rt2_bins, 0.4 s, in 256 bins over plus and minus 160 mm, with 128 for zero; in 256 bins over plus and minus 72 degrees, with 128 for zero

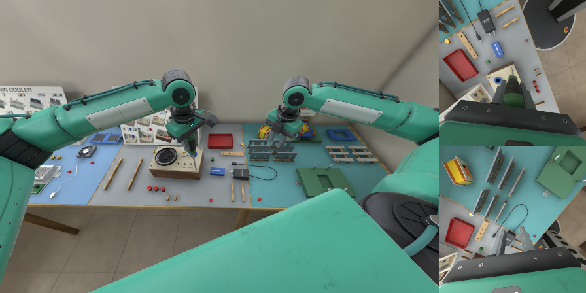R 424 -373 188, 0 0 -100, -94 -34 0, 30. L 480 -52 232, 0 0 -100, -53 85 0, 29. Base. Head -20 49. Camera 128 -29 614, 62 -23 -75, -34 -94 0

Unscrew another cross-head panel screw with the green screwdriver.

0 128 128 128 128 128 128 186 128 129 127 128 129 41 255 128 128 128 128 128
